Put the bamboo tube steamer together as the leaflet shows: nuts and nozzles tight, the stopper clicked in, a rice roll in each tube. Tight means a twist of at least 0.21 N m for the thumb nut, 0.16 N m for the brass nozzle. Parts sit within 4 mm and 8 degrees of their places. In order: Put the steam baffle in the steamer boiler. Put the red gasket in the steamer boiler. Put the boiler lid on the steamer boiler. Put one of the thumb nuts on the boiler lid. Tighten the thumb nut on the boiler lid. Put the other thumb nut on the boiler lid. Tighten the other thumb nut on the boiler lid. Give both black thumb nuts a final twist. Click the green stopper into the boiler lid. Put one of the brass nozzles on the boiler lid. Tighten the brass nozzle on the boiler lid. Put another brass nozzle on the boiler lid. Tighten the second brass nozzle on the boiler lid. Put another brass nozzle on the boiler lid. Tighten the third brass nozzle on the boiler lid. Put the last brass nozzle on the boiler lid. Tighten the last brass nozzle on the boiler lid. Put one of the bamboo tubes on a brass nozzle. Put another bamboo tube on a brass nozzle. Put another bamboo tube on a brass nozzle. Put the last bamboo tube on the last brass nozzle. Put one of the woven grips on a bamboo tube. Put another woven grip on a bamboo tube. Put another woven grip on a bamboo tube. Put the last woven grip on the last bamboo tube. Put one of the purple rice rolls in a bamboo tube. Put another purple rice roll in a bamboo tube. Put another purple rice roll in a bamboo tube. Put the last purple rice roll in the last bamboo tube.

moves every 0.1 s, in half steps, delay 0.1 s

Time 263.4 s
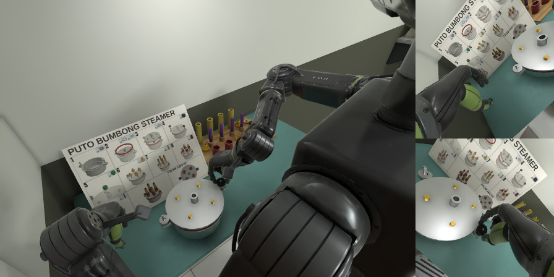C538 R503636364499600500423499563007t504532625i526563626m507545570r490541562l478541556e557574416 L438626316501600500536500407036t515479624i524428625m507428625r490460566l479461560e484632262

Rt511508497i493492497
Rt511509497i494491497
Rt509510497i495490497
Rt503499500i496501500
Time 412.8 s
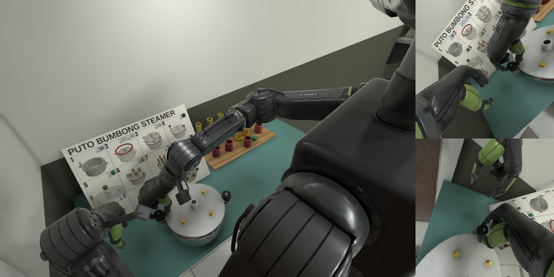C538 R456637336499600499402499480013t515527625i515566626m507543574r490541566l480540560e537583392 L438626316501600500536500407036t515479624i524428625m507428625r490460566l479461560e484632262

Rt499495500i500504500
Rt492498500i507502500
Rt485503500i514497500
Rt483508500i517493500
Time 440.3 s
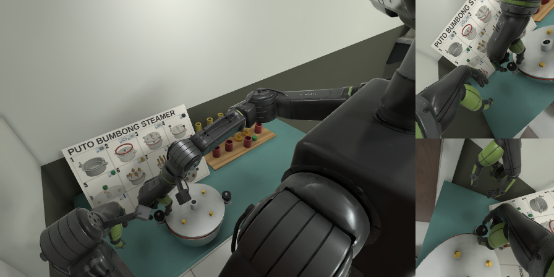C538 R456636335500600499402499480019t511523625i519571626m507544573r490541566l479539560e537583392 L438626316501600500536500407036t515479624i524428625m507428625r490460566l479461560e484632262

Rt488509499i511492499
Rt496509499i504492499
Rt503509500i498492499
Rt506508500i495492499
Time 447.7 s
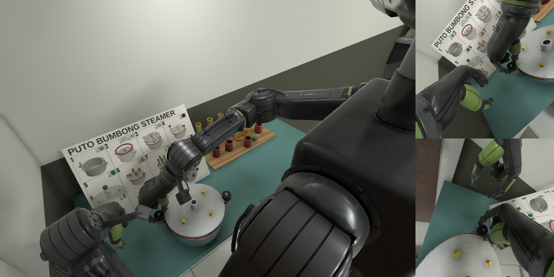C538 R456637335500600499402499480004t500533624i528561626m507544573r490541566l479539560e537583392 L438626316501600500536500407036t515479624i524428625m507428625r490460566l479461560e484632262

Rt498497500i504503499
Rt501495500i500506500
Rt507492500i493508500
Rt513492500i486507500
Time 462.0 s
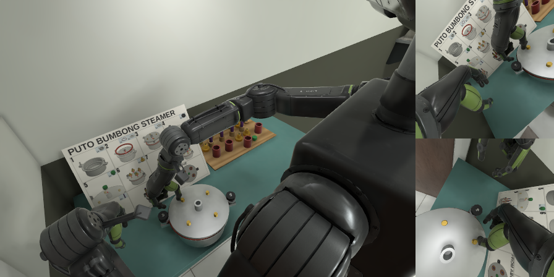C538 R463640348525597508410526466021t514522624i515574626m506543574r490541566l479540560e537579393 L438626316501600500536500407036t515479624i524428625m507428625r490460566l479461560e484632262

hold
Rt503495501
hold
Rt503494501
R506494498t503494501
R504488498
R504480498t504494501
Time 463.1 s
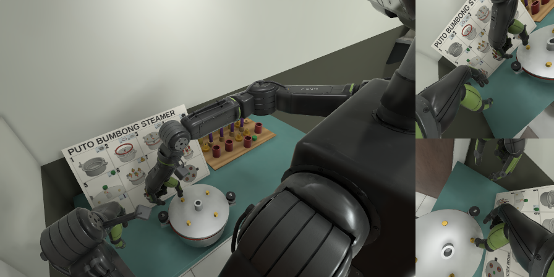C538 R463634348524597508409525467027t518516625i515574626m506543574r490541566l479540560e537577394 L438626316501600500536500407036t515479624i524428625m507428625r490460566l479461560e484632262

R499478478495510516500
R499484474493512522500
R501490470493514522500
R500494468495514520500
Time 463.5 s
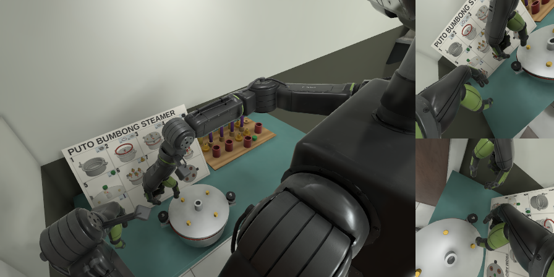C538 R461630343514599504405514472024t516520625i515574626m506543574r490541566l479540560e538576396 L438626316501600500536500407036t515479624i524428625m507428625r490460566l479461560e484632262

R501498470495512520500
R501506472495508516500
R499514474
R497514482
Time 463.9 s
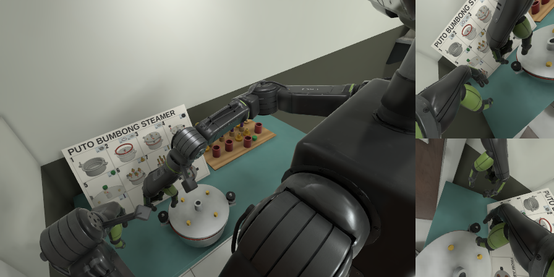C538 R460630337500600499402500480024t516520625i515574626m506543574r490541566l479540560e539579396 L438626316501600500536500407036t515479624i524428625m507428625r490460566l479461560e484632262

hold
hold
hold
R504498500
R504502500
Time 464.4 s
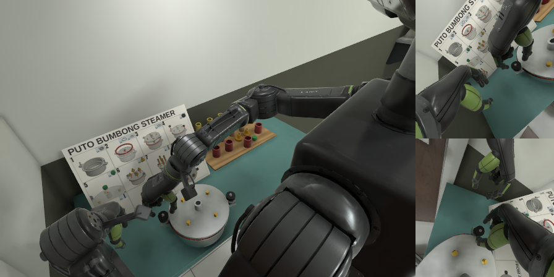C538 R460632335499600499402499480024t516520625i515574626m506543574r490541566l479540560e538581395 L438626316501600500536500407036t515479624i524428625m507428625r490460566l479461560e484632262

R502508500i500499500
R502510502
R504510502
R504508502e502514496
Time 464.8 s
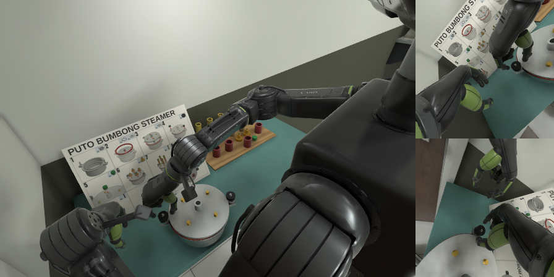C538 R460634335499600499402499480023t516520625i515573626m506543574r490541566l479540560e539582394 L438626316501600500536500407036t515479624i524428625m507428625r490460566l479461560e484632262

R504508500e502520492
R502506502
R502506502
hold
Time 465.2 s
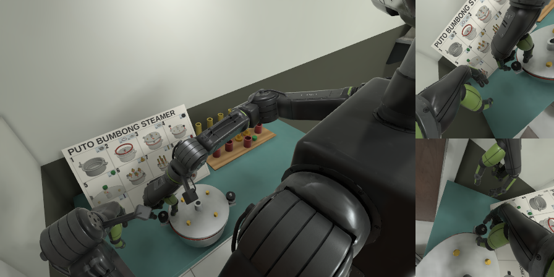C538 R460636335500600499402499480023t516520625i515573626m506543574r490541566l479540560e539585394 L438626316500600500536500407036t515479624i524428625m507428625r490460566l479461560e484631262

hold
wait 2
R502498498t500504499i500497499
R502500494t500509498i501492498m500500498r500500499l500500498
Rt500504499i500497499m500500499r500499500l500499500
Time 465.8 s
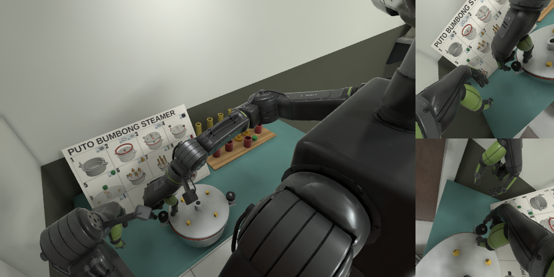C538 R460637335499600499402499480022t516521625i515572625m506543574r490541566l479540560e539585394 L438626316501600500536500407036t515479624i524428625m507428625r490460566l479461560e484631262

Rt500506499i500495499m500500499r500500499l500500499
Rt500508499i500492499m500500497r500500497l500500497
Rt500504500i500495500l501500497
Rm500500497r500500497l501500497
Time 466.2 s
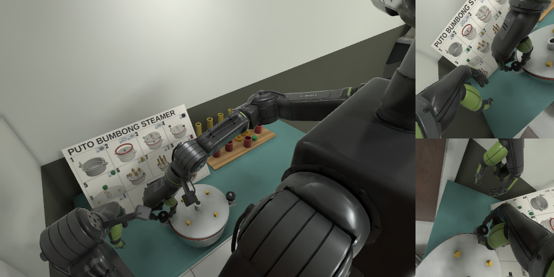C538 R459637334499600499402499480013t516527623i515568624m506543572r490541564l479539558e539585393 L438626316501600500536500407036t515479624i524428625m507428625r490460566l479461560e484631262

Rt501504499i501496499m500500502r500500502l500500502
Rt500497499i500503499m500500504r500500504l499500503
Rt499495500i501505500m500501505r500500505l500500504
Rt494496500i506503500m500501504l500500503
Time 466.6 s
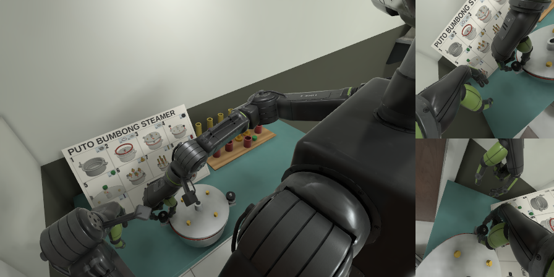C538 R459637334499600499402499480014t516527624i515568625m506543572r490540564l479539558e539585393 L438626316501600500536500407036t515479624i524428625m507428625r490460566l479461560e484631262

Rt487501500i512499500m500501503r500500502
Rt484506500i516494500r500500502l500500502
Rt487509500i512492500m500500502
Rt495509500i505492500r500500502l500500502
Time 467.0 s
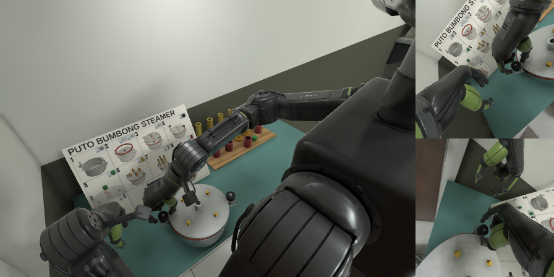C538 R460637334499600499402499480016t504526624i527569625m506544576r490540568l479539561e539585393 L438626316501600500536500407036t515479624i524428625m507428625r490460566l479461560e484631262

Rt502509500i497492499
Rt506508499i494492498m500500501
Rt507505500
Rt507504500i497497499r500501501
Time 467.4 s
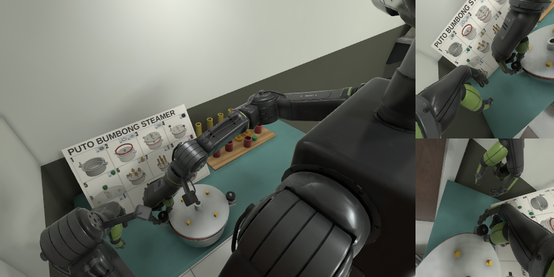C538 R460637334500600499402499480003t499534624i530560624m506544578r490540570l479539563e539585393 L438626316501600500536500407036t515479624i524428625m507428625r490460566l479461560e484631262

Rt508503500i496497499m500501501
Rt509503499i494498499
Rt511503499i493499499l500500501
Rt512504498i493498498
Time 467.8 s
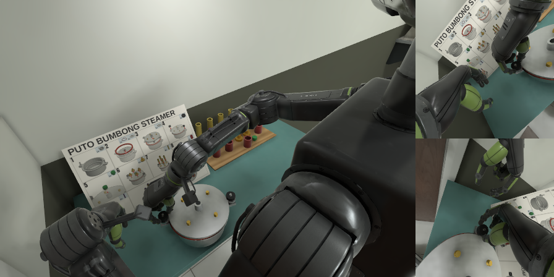C538 R460637334499600499402499480007t502532624i527562625m506545579r490541571l479539563e539585393 L438626316501600500536500407036t515479624i524428625m507428625r490460566l479461560e484631262

Rt512505498i493497498
Rt511506498i493495498
Rt509507498
Rt505500500i497501500
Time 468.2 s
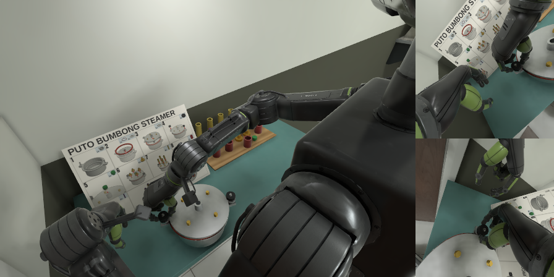C538 R460637334499600499402499480013t513528624i518567624m506545579r490541571l479539564e539586393 L438626316501600500536500407036t515479624i524428625m507428625r490460566l479461560e484631262

Rt502497500i498504500
Rt501495500i499505500
Rt496496500i502503500
Rt489499500i510500500
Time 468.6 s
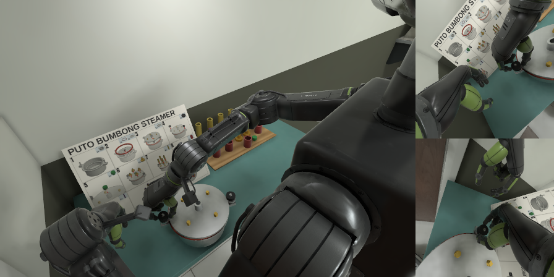C538 R460637334499600499402499480017t517525624i515570624m506545579r490541571l479539564e539585393 L438626316501600500536500407036t515479624i524428625m507428625r490460566l479461560e484631262

Rt483505500i516495500
Rt483508500i516492500
Rt491509500i509492500
Rt499509499i500492499
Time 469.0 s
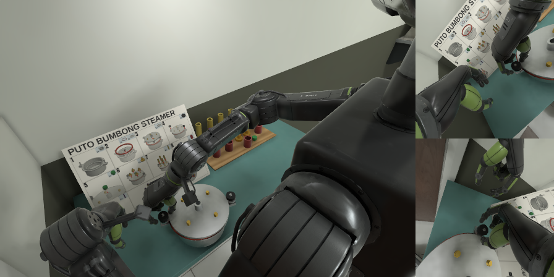C538 R459637334499600499402499480014t501527624i530567625m506545579r490541571l479539564e539585393 L438626316501600500536500407036t515479624i524428625m507428625r490460566l479461560e484631262

Rt505509499i495492498
Rt506508499i494493498
Rt507505500i497497499
Rt507503500i496498499r500500501
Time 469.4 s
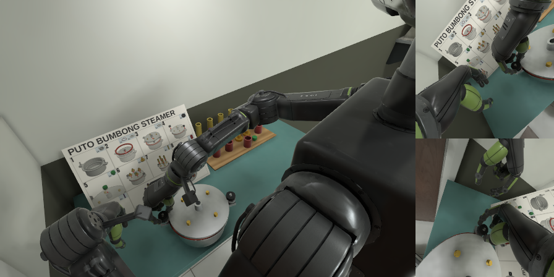C538 R460637334499600499402499480003t499534624i530560624m506545579r490541571l479539564e539585393 L438626316501600500536500407036t515479624i524428625m507428625r490460566l479461560e484631262

Rt509502499i496498499
Rt510502499i494499499
Rt511503499i493499499
Rt512504499i492498499
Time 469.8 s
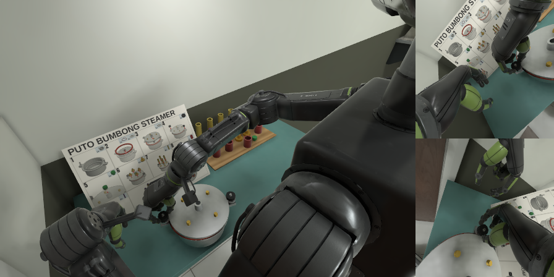C538 R459637334499600499402499480008t503531624i526563624m506545579r490541572l479539564e539585393 L438626316501600500536500407036t515479624i524428625m507428625r490460566l479461560e484631262

Rt512505498i493496498
Rt510506498i494495499
Rt508507498
Rt504498500i498503500
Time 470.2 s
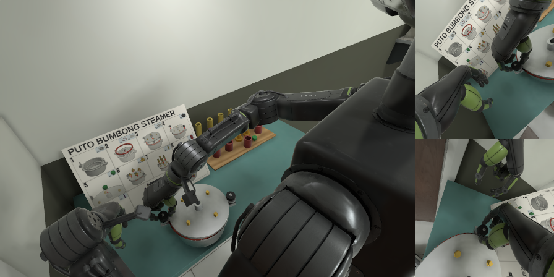C538 R459637334499600499402499480013t513528624i517567624m506545579r490541572l479539564e539586393 L438626316501600500536500407036t515479624i524428625m507428625r490460566l479461560e484631262

Rt503495500i499505500
Rt500495500i501505500
Rt492498500i507502500
Rt485503500i514497500
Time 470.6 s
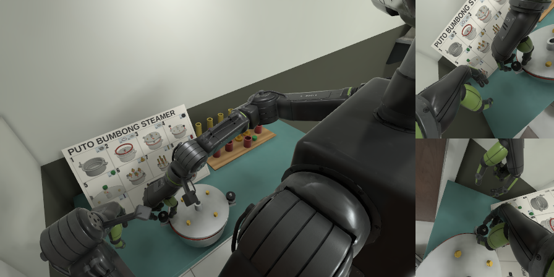C538 R460637334499600499402499480019t517524624i515571625m506545579r490541572l479539564e539585393 L438626316501600500536500407036t515479624i524428625m507428625r490460566l479461560e484631262

Rt482507500i516493500
Rt487509500i511492500
Rt496509500i504492499
Rt503509499i497492498
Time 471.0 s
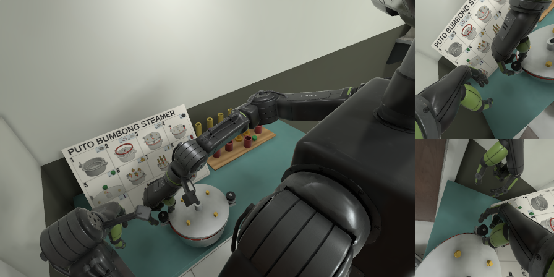C538 R460637334499600499402499480012t499529624i532566625m506545579r490541572l479539564e539585393 L438626316501600500536500407036t515479624i524428625m507428625r490460566l479461560e484631262

Rt507508499i495492498
R502498500t507505500i496495499
Rt507504500i496497500
Rt508503499i496498499
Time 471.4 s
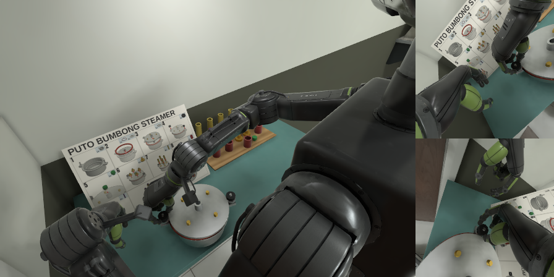C538 R460637334499600499402499480004t500534624i530560624m506545579r490541572l479539564e539586393 L438626316501600500536500407036t515479624i524428625m507428625r490460566l479461560e484631262

Rt509503499i494499499
Rt511503498i493499498
Rt511504499i492498499
Rt512505498i493497498
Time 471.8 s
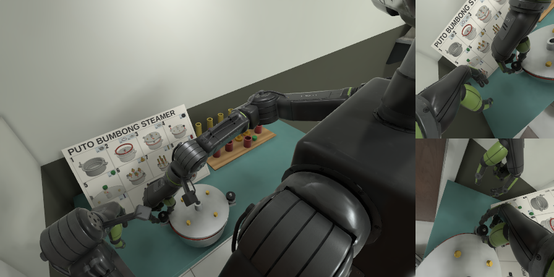C538 R459637334499600499402499480010t504529624i525564624m506545579r490541572l479539564e539586393 L438626316501600500536500407036t515479624i524428625m507428625r490460566l479461560e484631262

Rt511507498i494496498
Ri496495499
Rt504500500i497502501
Rt502496500i498504500
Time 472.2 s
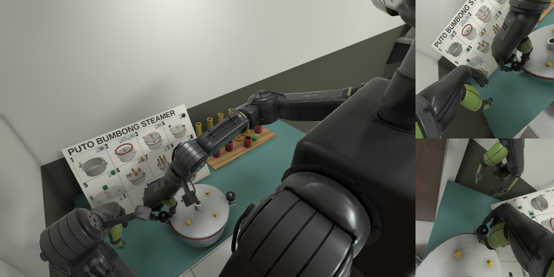C538 R459637334499600499402499480013t516528624i516567624m506545579r490541572l479539564e539586393 L438626316501600500536500407036t515479624i524428625m507428625r490460566l479461560e484631262

Ri499505500
Rt495497500i504503500
Rt487500500i511500500
Rt482505500i516495500
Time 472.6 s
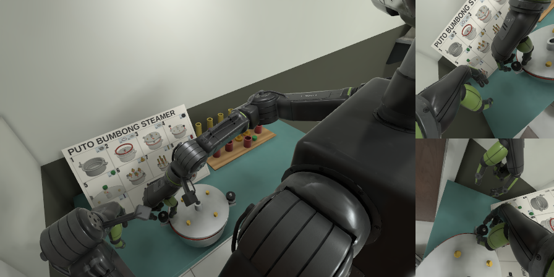C538 R459637334499600499402499480019t517524624i515572625m506545579r490541572l479539564e539586393 L438626316501600500536500407036t515479624i524428625m507428625r490460566l479461560e484631262

Rt484508500i515492500
Rt492509499i507492499
Rt501509500i500491499
Rt506509499i495491498
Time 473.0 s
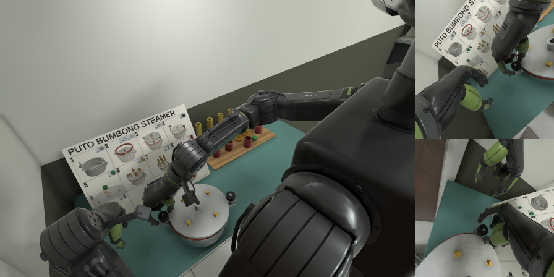C538 R459637334499600499402499480009t497530624i533565625m506545579r490541572l479539564e539585393 L438626316501600500536500407036t515479624i524428625m507428625r490460566l479461560e484631262

Rt507506500i495494499
Rt507504500
Rt508503500i496498499
Rt509503499i495499499
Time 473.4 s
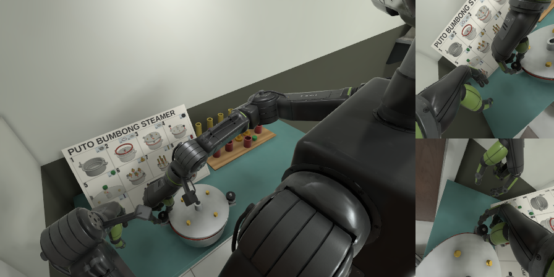C538 R460637335499600499402499480004t500534624i529560624m506545579r490541572l479539564e539585393 L438626316501600500536500407036t515479624i524428625m507428625r490460566l479461560e484631262

Rt510503499i493499499
Rt511503499i492499499
Rt512504498i492497498
R504498500t511505498i493496498
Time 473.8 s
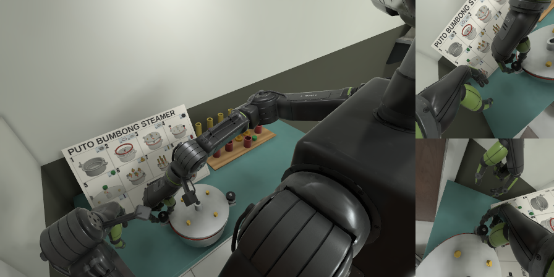C538 R459637334499600499402499480010t506530624i523564625m506545579r490541572l479539564e539586393 L438626316501600500536500407036t515479624i524428625m507428625r490460566l479461560e484631262

Rt510506498
Rt506500500i497501500
Rt504497500i498503500
Rt503495500i499505500
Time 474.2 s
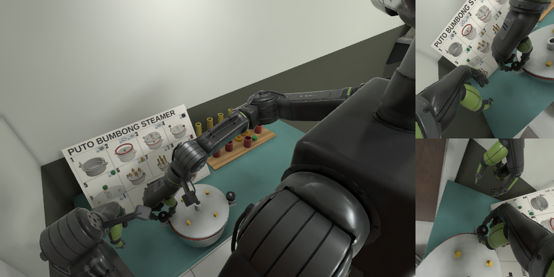C538 R459637334499600499402499480014t515528624i515567624m506545579r490541572l479539564e539586393 L438626316501600500536500407036t515479624i524428625m507428625r490460566l479461560e484631262

Rt498496500i501504500
Rt490499500i508501500
Rt484504500i515496500
R502498500t483508500i517492500
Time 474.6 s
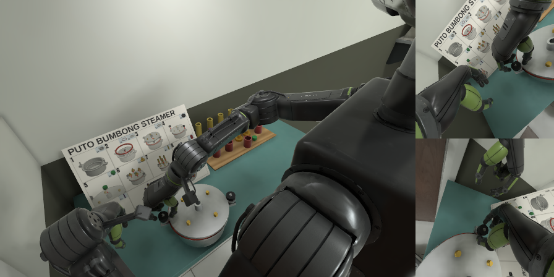C538 R460637334499600499402499480020t514523624i517572624m506545579r490541572l479539564e539586393 L438626316501600500536500407036t515479624i524428625m507428625r490460566l479461560e484631262

Rt489509500i510492500
Rt497509499i502492499
Rt504509499i496492498
Rt507508499i495492498
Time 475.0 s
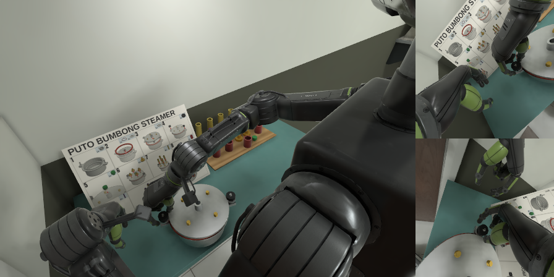C538 R459637334499600499402499480007t498532624i533563624m506545579r490541572l479539564e539586393 L438626316501600500536500407036t515479624i524428625m507428625r490460566l479461560e484631262

Rt507505500i496496499
Rt507504500
Rt508503499i495498499
Rt510502499i494499499
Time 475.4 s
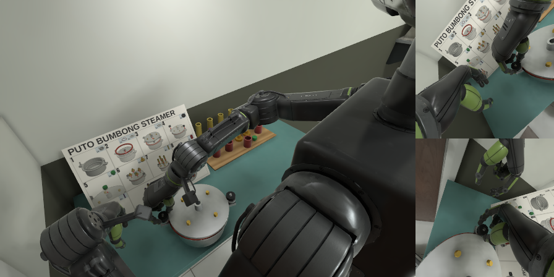C538 R460637334499600499402499480004t500534624i529560624m506545579r490541572l479539564e539586393 L438626316501600500536500407036t515479624i524428625m507428625r490460566l479461560e484631262

Rt512503499i493499499
Rt512504499i492498499
Rt512505499i492497499
Rt510507498i493495499
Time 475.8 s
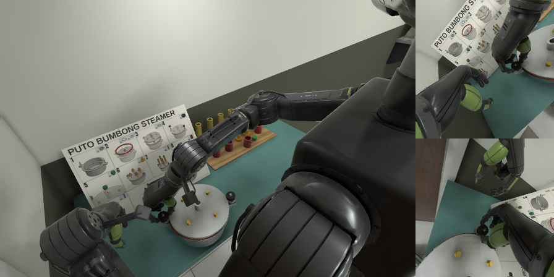C538 R459637334499600499402499480012t508528624i522565624m506545579r490541572l479539564e539586393 L438626316501600500536500407036t515479624i524428625m507428625r490460566l479461560e484631262

Rt508507498
Rt504499500i498502500
Rt502496500i499505500
Rt500495500
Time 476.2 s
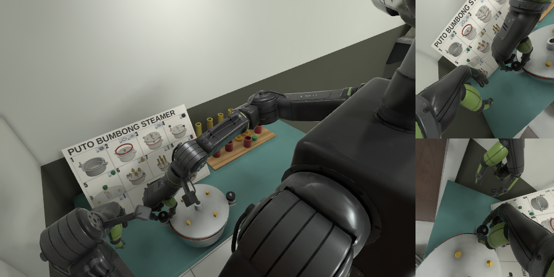C538 R459637334499600499402499480014t517528624i515567625m506545579r490541572l479539564e539586393 L438626316501600500536500407036t515479624i524428625m507428625r490460566l479461560e484631262

Rt493497499i505503499
Rt486501499i513498499
Rt482507500i517494500
Rt486509500i513492500
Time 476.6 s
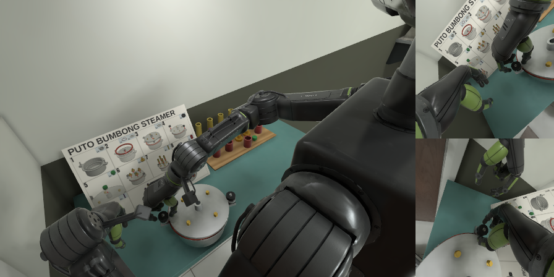C538 R459637334499600499402499480019t511524623i520571624m506545579r490541572l479539564e539586393 L438626316501600500536500407036t515479624i524428625m507428625r490460566l479461560e484631262

Rt494509500i505492500
Rt502509500i498492499
Rt506508500i495492499
Rt507505500
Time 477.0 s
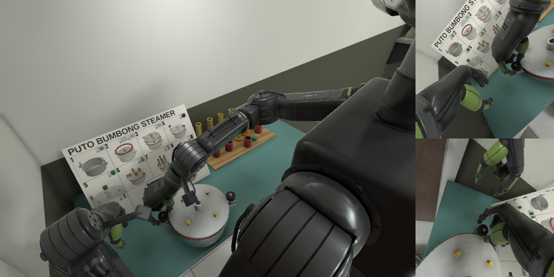C538 R459637334499600499402499480005t498533624i532562624m506545579r490541572l479539564e539586393 L438626316501600500536500407036t515479624i524428625m507428625r490460566l479461560e484631262

Rt507504499i497497499
Rt508503499i496498498
Rt509502499i494499498
Rt510503499i493499499
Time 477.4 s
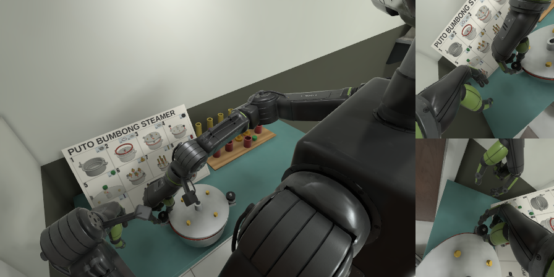C538 R459637335499600499402499480005t501533624i529561624m506545579r490541572l479539564e539586393 L438626316501600500536500407036t515479624i524428625m507428625r490460566l479461560e484631262

Rt511503499i492498499
Rt512504499i493497499
Rt511505498i493496498
Rt510507498i496495499
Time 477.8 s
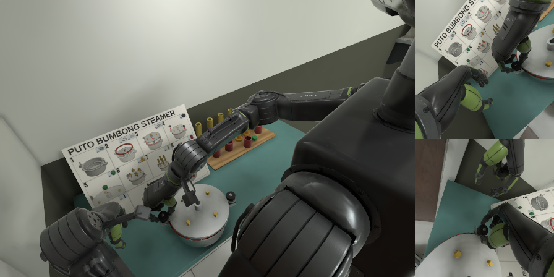C538 R459637334499600499402499480012t509529624i520566625m506545579r490541572l479539564e539586393 L438626316501600500536500407036t515479624i524428625m507428625r490460566l479461560e484631262

Rt506500500i497501500
Rt504497500i499504500
Rt502495500i499505500
Rt497496500i503503500
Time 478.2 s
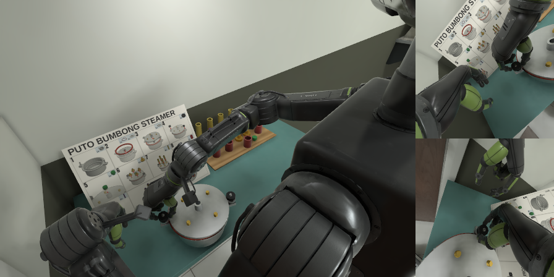C538 R459637334499600499402499480015t517527624i515569625m506545579r490541572l479539564e539586393 L438626316501600500536500407036t515479624i524428625m507428625r490460566l479461560e484631262

Rt489499500i510500500
Rt483505500i516495500
Rt483508500i515492500
Rt490509500i508492500
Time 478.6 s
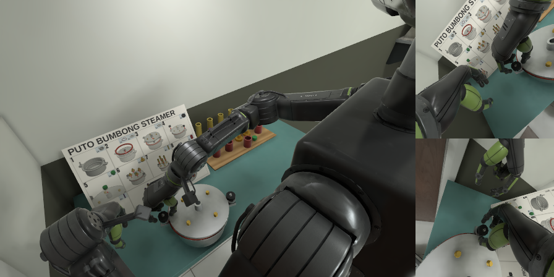C538 R459637334499600499402499480018t507524624i525570625m506545579r490541572l479539564e539586393 L438626316501600500536500407036t515479624i524428625m507428625r490460566l479461560e484631262

Rt499509499i500492499
Rt506509499i496492498
Rt507508499i495493498
Rt507505500i496496499
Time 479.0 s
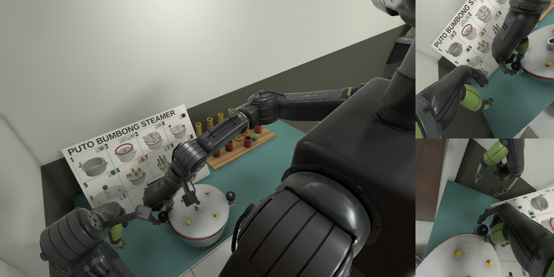C538 R460637334500600499402499480004t499534624i531560624m506545579r490541572l479539564e539586393 L438626316501600500536500407036t515479624i524428625m507428625r490460566l479461560e484631262

Rt507504500i496497499
Rt509503500i495498499
R502498500t510502499i493499499
Rt512503498i493498498
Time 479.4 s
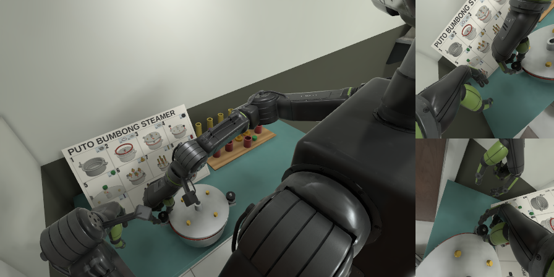C538 R460637334499600499402499480006t501532624i528561624m506545579r490541572l479539564e539586393 L438626316501600500536500407036t515479624i524428625m507428625r490460566l479461560e484631262

Rt512504498i492497498
Rt512506498i493496498
Rt510507498i494495499
hold
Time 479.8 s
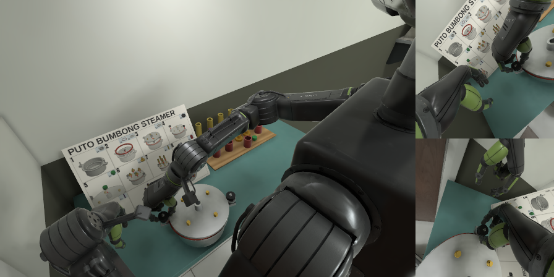C538 R459637334499600499402499480013t512527624i519566624m506545579r490541572l479539564e539586393 L438626316501600500536500407036t515479624i524428625m507428625r490460566l479461560e484631262

Rt503498500i498503500
Rt501495500i499505500
Rt498495500i500505500
Rt492498500i507502500
